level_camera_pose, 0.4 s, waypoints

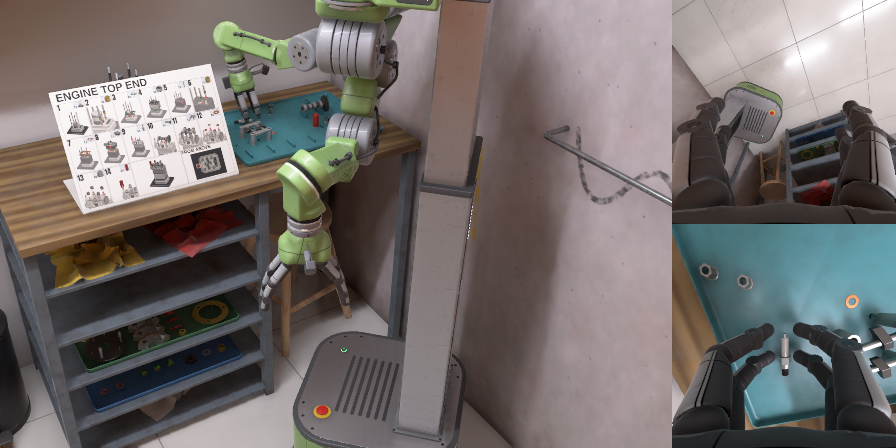R -238 946 2084, 20 98 8, 32 2 -95, 20, tips 18 -18 147, 18 18 147, -18 19 146, -18 -19 147. L -38 858 1083, 0 100 0, -99 0 -14, 126, tips 18 74 147, 18 -74 147, -18 -74 147, -18 74 147. Base. Camera 1782, 1 54 84, 100 -2 0
R440736771520598508532502405020t500500500i500500500m500500500r500500500 L491714521500600500401500486126t500500500i500500500m500500500r500500500 B500500500

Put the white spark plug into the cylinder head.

R439733770474596492532501405021
